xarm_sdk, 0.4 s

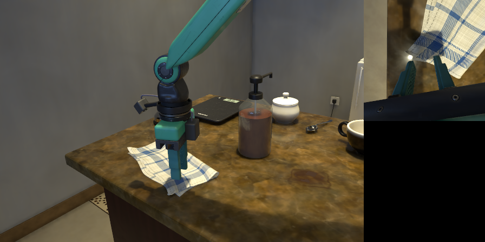R 438 167 1052, 0 0 -100, 41 -91 0, 32. Camera 38 559 1386, 65 -66 -37, -73 -68 -7
arm.set_servo_cartesian([438.0, 167.4, 1052.1, 180.0, -0.2, 24.2])
arm.set_gripper_position(247)

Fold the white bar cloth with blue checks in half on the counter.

arm.set_servo_cartesian([435.2, 196.2, 1054.6, 180.0, -0.1, 22.3])
